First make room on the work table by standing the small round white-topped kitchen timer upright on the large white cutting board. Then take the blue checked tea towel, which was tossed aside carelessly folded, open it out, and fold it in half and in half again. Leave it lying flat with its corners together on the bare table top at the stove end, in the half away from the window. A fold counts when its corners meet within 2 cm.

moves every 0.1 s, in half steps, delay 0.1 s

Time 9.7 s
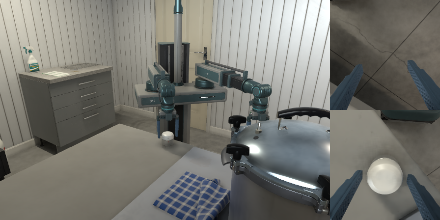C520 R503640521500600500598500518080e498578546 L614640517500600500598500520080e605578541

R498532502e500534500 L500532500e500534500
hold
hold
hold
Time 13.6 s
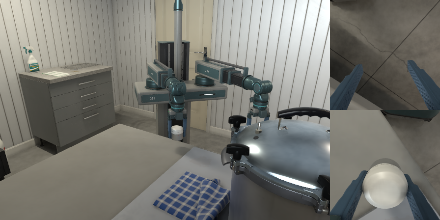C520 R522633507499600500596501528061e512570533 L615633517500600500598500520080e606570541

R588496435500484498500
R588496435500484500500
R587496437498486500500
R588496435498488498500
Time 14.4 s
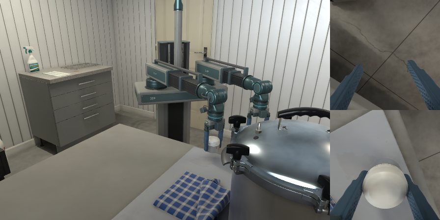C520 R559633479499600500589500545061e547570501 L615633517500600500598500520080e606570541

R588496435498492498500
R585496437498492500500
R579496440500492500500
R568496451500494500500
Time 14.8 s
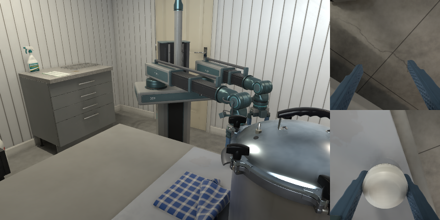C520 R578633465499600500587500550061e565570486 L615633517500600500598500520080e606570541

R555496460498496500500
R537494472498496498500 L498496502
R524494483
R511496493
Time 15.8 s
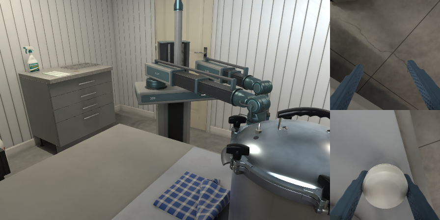C520 R588634458500600500585500552061e574572479 L615634517500600500598500520080e605572541

R498536502e500540500 L500538500e500540500
R498534502e500538498 L500534502e500538500
R500522502e502526498 L498522502e500526500
hold
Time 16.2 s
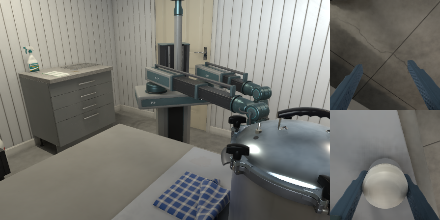C520 R588642458500600500585500552061e574579479 L615642517500600500598500520080e605579541

hold
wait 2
R498496502500500500519
hold
hold
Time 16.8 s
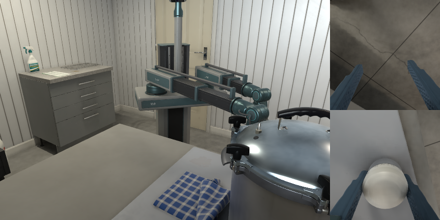C520 R588642458500600500585500552061e574579479 L615642517500600500598500520080e605579541

hold
L500498502
hold
hold
hold
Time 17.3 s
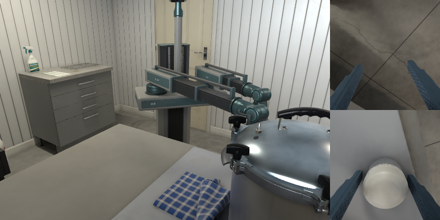C520 R588642458500600500585500552080e574579479 L615642517500600500598500520080e605579541

R500494500 L498494502
R500482500e502486498 L498484502e500486500
R498466502e500470500 L500466502e500470500
R498450502e500460500 L500452502e500460500
R500442502e502456498 L498442500e500456500
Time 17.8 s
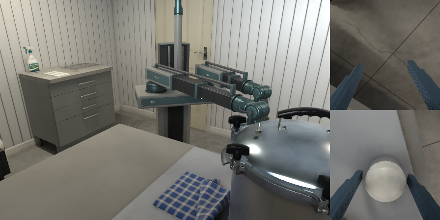C520 R588635458500600500585500552080e574574479 L615635517500600500598500520080e605574541

R500440502e502458498 L498440500e500458500
R498442502e500458498 L500442502e500458500
R498448502e500458498 L500448502e500458500
R500464500e500468498 L498464502e500468500
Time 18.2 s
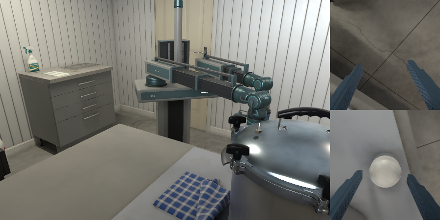C520 R588626458500600500585500552080e574563479 L615626517500600500598500520080e606563541

R500484500
hold
hold
hold
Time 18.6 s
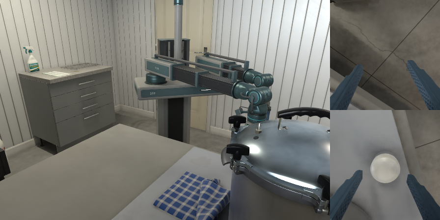C520 R588625458500600500585500552080e574562479 L615625517500600500598500520080e605562541

hold
R486496498496502500496 L487496493496508502500
R470496495492504499492 L470496481491514505500
R453496493490508499500 L453494471489522511500
R441494490486510498488 L442494461487528513500
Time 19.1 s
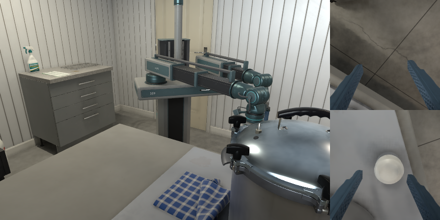C520 R582625456500600495587502549074e568562481 L609625513495600495599505510080e603562540

R435494487486510496500 L436492459483528512500
R435494487486510496496 L434490459483528512500
R437492487485510494500 L434488459481530512500
R437492487485510494496 L434486457481530512500
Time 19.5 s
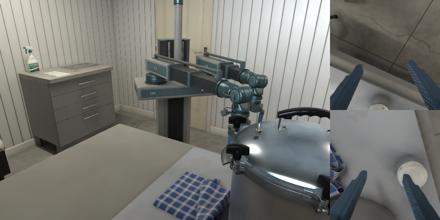C520 R570624453502599486590504543064e554562485 L596624505485598486599513489080e597562537

R435490487485510494500 L434484459479530512500
R435490487485508494496 L436482459479528510500
R435488487487508495500 L436480459479528510500
R437488487487510495496 L436478459477528510500
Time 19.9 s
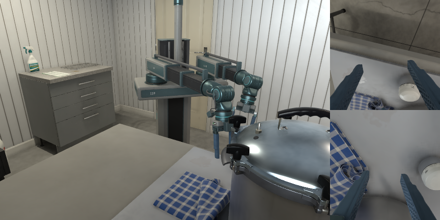C520 R555623450505596474593504536056e540562490 L582621495473593476592517465080e592562534

R437486487485510494500 L436476459475526507500
R437484487485510494496 L434474459475526507500
R437484487487510493500 L434472459473526505500
R437484487487510493496 L436472459473526505500
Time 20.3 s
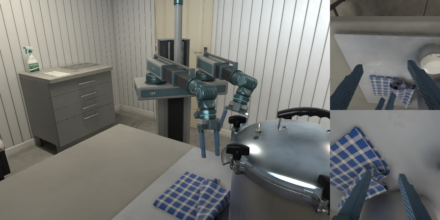C520 R541620447508593463596503528048e526562494 L567616485462586466581514444080e585562531

R435482487485510494500 L436470459473526505500
R439482487487508495500 L440468459473524505500
R451484491489506495500 L451472469477518504500
R466488494492506495500 L464480478484512502500
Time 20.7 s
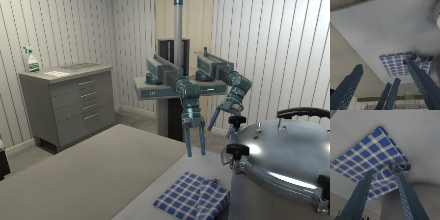C520 R528617444510588454598501522044e514562498 L554611476452577458569503427080e580562527

R482492498 L481486490
L496492498498502502500
hold
L500496502
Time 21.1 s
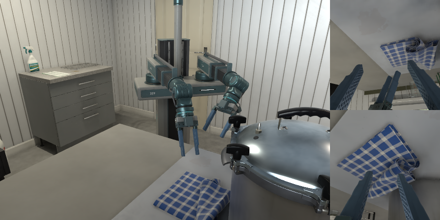C520 R524617443510587451598500520044e512562498 L550609473449574456566500424080e579562526

hold
hold
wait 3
R500500502 L502500502
R500512502e502516500 L502512502e500516500
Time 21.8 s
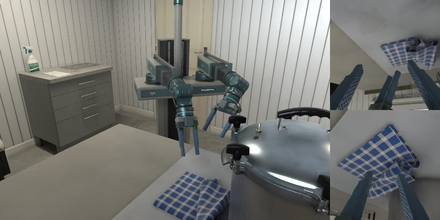C520 R524617443510587451598500520044e512562498 L550609474449574456566500425080e579562526

R500528502498500500500e502532500 L500530502e500532500
R500542502e502542498 L500544502e498542498
R500552502e503544492 L500552502e494544495
R500552500e503544490 L500550502e496544496
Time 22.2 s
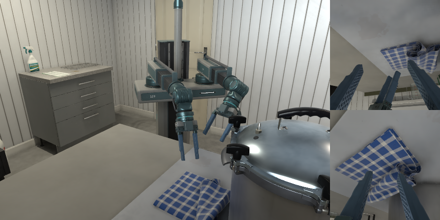C520 R524624443510587451598500520044e512571498 L550617474450575456566500425080e579571526

R500552500e503542492 L500550502e496542496
R500548502e500542498 L500546502e498542498
R500542502e500542502 L500540502e500542500
R500530502e499538508 L500528502e504538504
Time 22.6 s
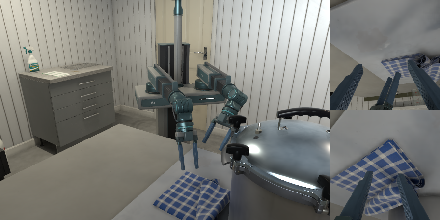C520 R524636443510587452598500520044e512581498 L550628474450575457566500425080e579581526

hold
hold
hold
R500502502 L500502500
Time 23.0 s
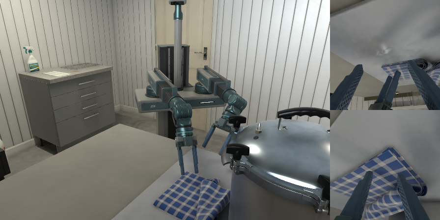C520 R524638443510586451598500520044e512583498 L550630474449574456566500425080e579583526

R500512502e500516498 L500512500e500516498
R500520502e500524498 L500520502e500524500
R500518500e500522498 L500518502e500522500
R500508500e500512498 L500508502
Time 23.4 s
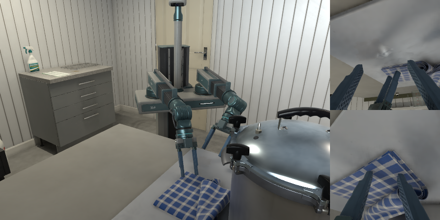C520 R524642443510586451598500520044e512587498 L550634474449574456566500425080e579587526

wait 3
R500498502
R500498502500500500490
hold
R500498504500500500490
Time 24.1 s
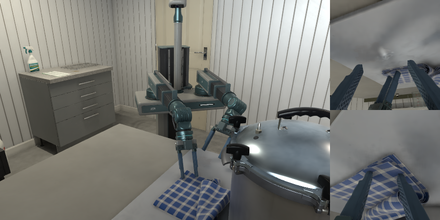C520 R524642443510586450598500520043e512587498 L550634474449574456566500425080e579587526

hold
R500498504502500500490
R499498506502500500490
R499498506500500500490
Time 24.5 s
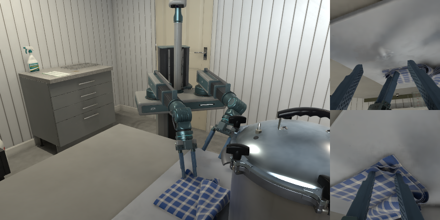C520 R524642444510586451598500520034e512587499 L550634474449574456566500425080e579587526

R499498506500500500490
R500498504500500500490
R500498504502500500490
R500498504502500500490
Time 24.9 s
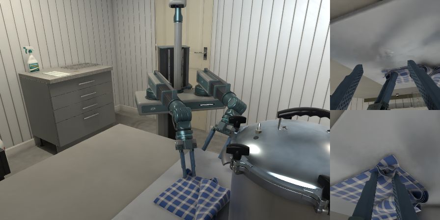C520 R524642444510586451598500520025e512587499 L550634474449574456566500425080e579587526

R500498502500500500490
R500498502500500500492
R500498502500500500492
R500498502500500500492
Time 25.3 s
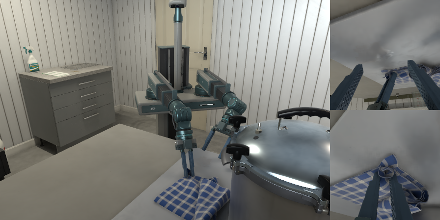C520 R524642444510586450598500520011e512588500 L550634474449574456566500425080e579588526

R500498502502500500494
hold
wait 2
R500492502 L500492502
R500480502e500482500 L500480502e500482500
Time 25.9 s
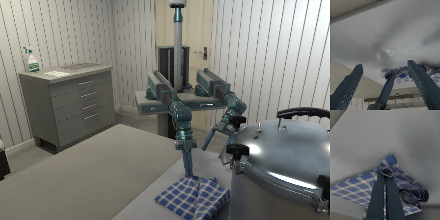C520 R524642444510587451598500520002e512587499 L550634474450574456566500425080e579587526

R500464502e500468500 L500464502e500468500
R500456502e500460500 L500456502e500460500
R500460502e500464500 L500460502e500464500
R500476502e500480502 L500476502e500480500
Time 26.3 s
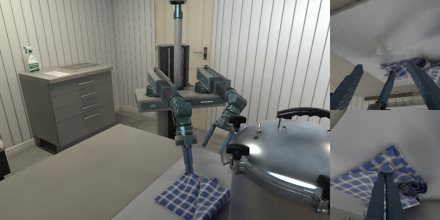C520 R524634444510587451598500520002e512579499 L550626474450574456566500425080e579579526

hold
hold
hold
hold
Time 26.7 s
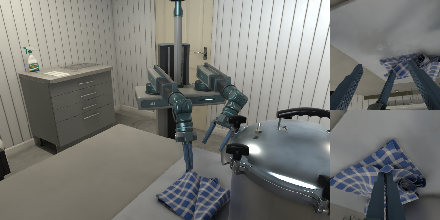C520 R524633444510587451598500520002e512579499 L550625474450574456566500425080e579579526

R494496499499504494500 L496498496500496500496
R490494499501508488500 L491500491502490500493
R484494496502514480500 L483502486504486500500
R479492494503518474500 L480504482506482501489
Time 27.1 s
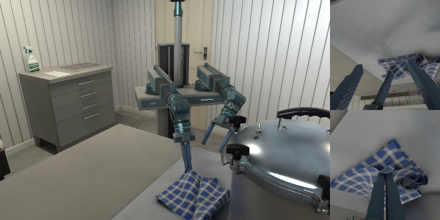C520 R522633443516586451599488511002e508579499 L548626471453575454572502430069e576579525

R477490491505518470500 L480504480506480499500
R477490491507518471500 L480502480506478499497
R477490491509518471500 L480502480508478501500
R479490494511518471500 L480502480508480501496
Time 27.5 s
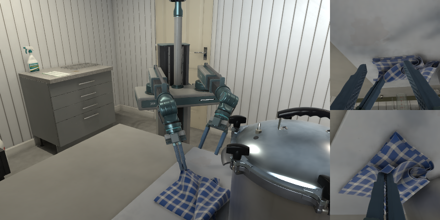C520 R517632441527584453595469498002e497579496 L544628467460578451581505442066e568579522

R479492494513518473500 L480504480506480501500
R479490494515518473500 L480502480506480501497
R479490494515516473500 L480502480504480498500
R477490491517516474500 L482502480504478498496
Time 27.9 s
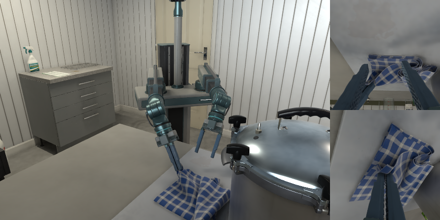C520 R512630439540582458583449479002e487579491 L539629461469580449590507457055e560579519

R479490492519516476500 L480502482504478498500
R479490494519516476500 L480502480504478498497
R477490493521516476500 L480502480504478496500
R479490492522516478500 L480502480504478496496
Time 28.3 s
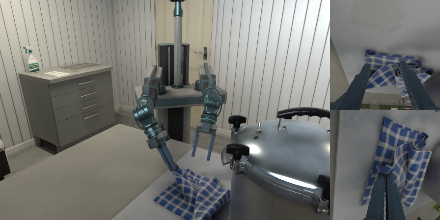C520 R507629437549580465571440463002e477579485 L535630457478582447596507471052e551579515

R479490492522518480500 L480502480504478496500
R477488493522518480500 L480502480503476494496
R475488493522518480500 L480502478503474494500
R477488491524518483500 L478502478504474496496
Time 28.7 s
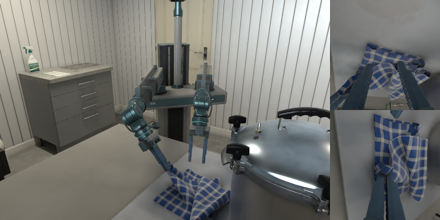C520 R501627435557577472553439441002e468579479 L530632451493584447600504492040e540579510

R477488491524518483500 L478504478504474496500
R477488491522518484500 L478502479505476494500
R481490494517516488500 L482500484505480494500
R486490496513512491500 L489498489504486498500
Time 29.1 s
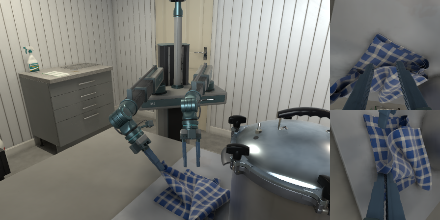C520 R496626433562574476538444426002e461579473 L525633446505586450600500509040e529579503

L494498495502494500500
L500496500500498500500
R502496502500500500500
hold
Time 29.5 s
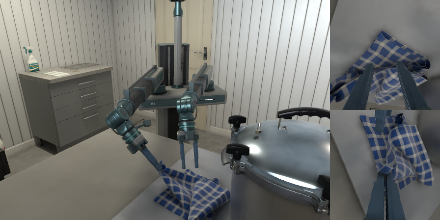C520 R496626433563574476536445424002e460579473 L525633446506586450599500511040e528579502

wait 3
L502496500500500500494
L504496498
hold
hold
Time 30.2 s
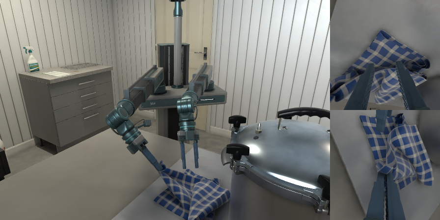C520 R496626433563574476536445425002e460579473 L525633445506586450599500511034e528579501

L500496502
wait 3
R500502502 L502502502
R500514502e500518498 L502514502e500518498
R502528502e500532498 L500528502e500532498
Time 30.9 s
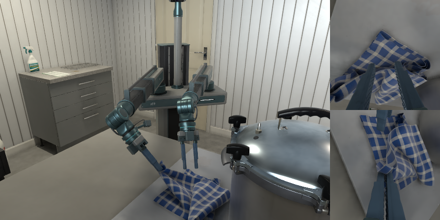C520 R496628433563574476536445425002e460580473 L525636445506586450599500511034e528580501

R502536502e500540498 L500536502e500540498
R502534502e500538498 L500534502e500538498
R500520502e500524498 L502520500e500524498
hold
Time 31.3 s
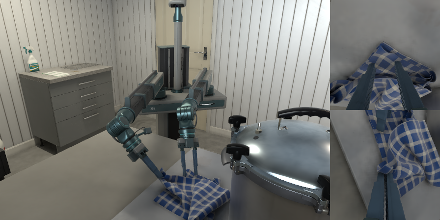C520 R496635433563574476536445425002e460588473 L525642445506586450599500511034e528588501

L502496502
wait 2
L502498502500500500492
L502498504500500500490
L502498504500500500490
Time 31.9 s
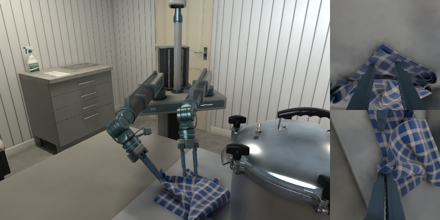C520 R496635433563574476536445425002e460588473 L525642446506586450599500511030e528588501

L502498504500500500490
L499498506500500500490
L499498506500500500490
L500498504500500500493
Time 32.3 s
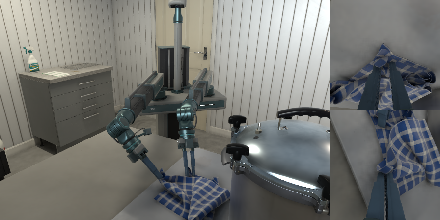C520 R496635433563574476536445425002e460588473 L525642446506586450599500511011e528588502

L502498504500500500494
hold
hold
hold
R502492502 L502492502
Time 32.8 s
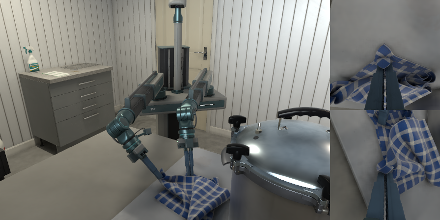C520 R496635433563574476536445425002e460588473 L525642446506586450599500511003e528588502

R502478502e500482498 L502480502e500482500
R502462502e500468498 L500462502e500468500
R500450502e498458498 L500450502e500458502
R500448502e498456498 L502448502e500456502
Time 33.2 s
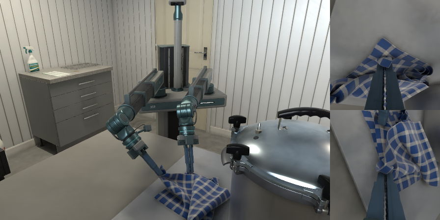C520 R496627433563574476536445425002e460581473 L525635446506586450599500511003e528581502

R502456502e500458498 L502456502e502458498
R502470502e502472498 L502470502e500472498
hold
hold
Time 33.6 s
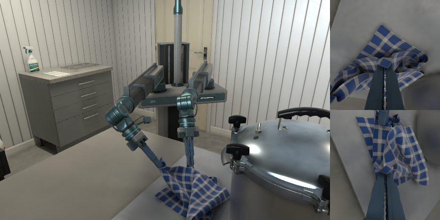C520 R496622433563574476536445425002e460575473 L525630447506586450599500511003e528575502

hold
hold
hold
R505486490496502496500 L510488505492500503500
R509476477493504489500 L519478510483502508500
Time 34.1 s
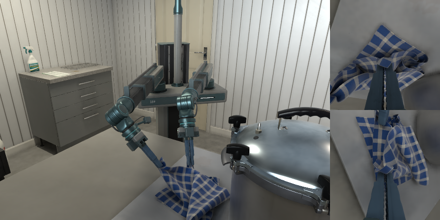C520 R496622432564573475535444425002e460576472 L526629447505585448599501511003e529576504

R512466465492506483500 L529466515476504514500
R513456453490506479500 L534456516470506515500
R514450449488506477500 L538448518468506519500
R516448449491506475500 L536444518470506521500
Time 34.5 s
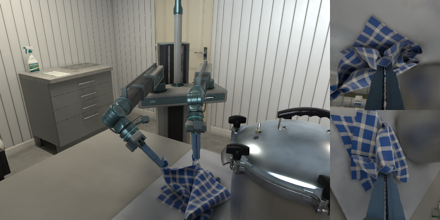C520 R499614422573560468522434428002e457576467 L533621450493573432599515506003e542576518

R515448451493504475500 L538442516469508523500
R515446451493504473500 L538440516471508523500
R515444451493504473500 L538438516471508523500
R516440449493504471500 L538432518469508523500
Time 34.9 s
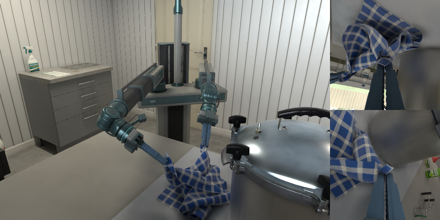C520 R502603411582544463507428431002e454575459 L541609453478554419595532495003e557575529

R518436446493502469500 L542426519466506520500
R518434446493502469500 L542422519466504516500
R518432444493502469500 L542418519464502514500
R518428444493502469500 L542414519464500514500
